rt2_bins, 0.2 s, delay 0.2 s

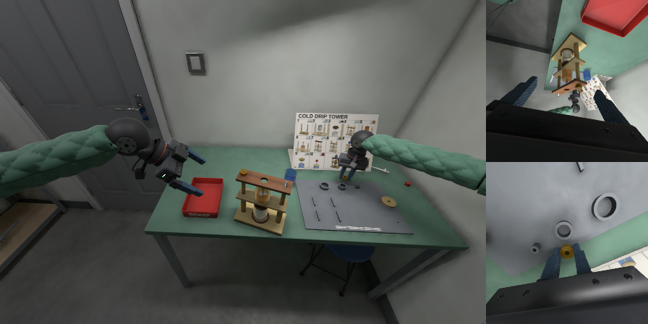R 734 -580 55, 0 0 -100, 44 90 0, 25. L 559 69 304, 9 -65 -75, 99 -3 15, 109. Base. Camera 147 -12 689, 76 -9 -64, -12 -99 0

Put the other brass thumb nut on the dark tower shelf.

0 125 134 141 128 128 149 214 128 128 128 128 128 128 2 128 128 128
